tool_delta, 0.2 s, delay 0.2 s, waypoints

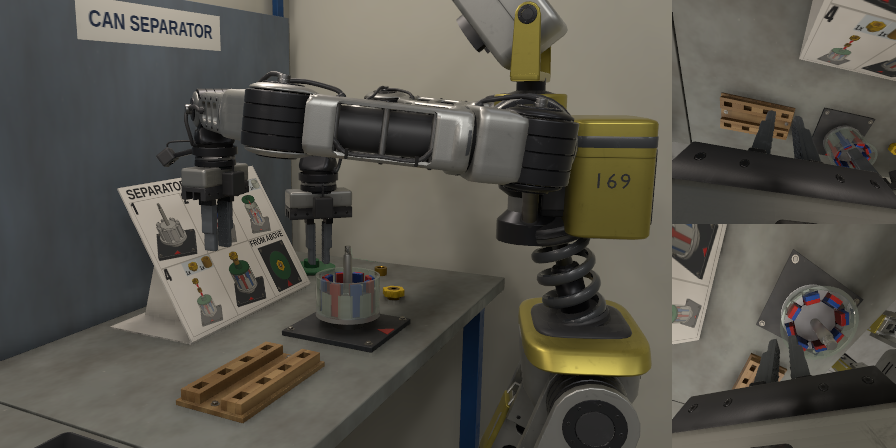R -32 287 1186, 0 100 0, 97 0 25, 14. L -189 232 1066, 0 100 0, 48 0 88, 24. Base. Camera 1248, 0 19 98, 100 0 0

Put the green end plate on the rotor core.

R559509457500500500551 L500500500500500499500 B499500500
